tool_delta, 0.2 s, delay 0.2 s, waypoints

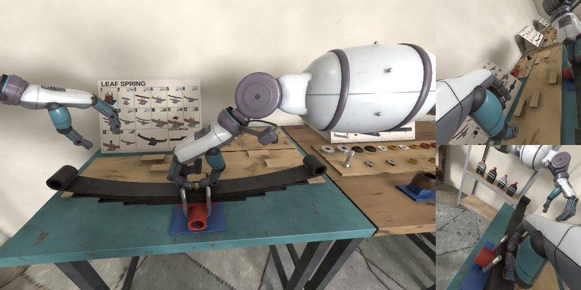R -53 299 299, -7 100 -1, -100 -7 -5, 3, tips 21 41 134, 27 74 136, 9 55 80. L -335 223 426, 19 96 18, -69 26 -68, 57, tips 21 -19 153, 30 -97 155, 6 -96 155. Base. Head -4 31. Camera 393, 0 52 86, 100 0 0

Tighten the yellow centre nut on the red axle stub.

R499500501500500500497t507519490i503483490m500500499 L500500500500500500499t500500500i500499500m500500500 B500500500
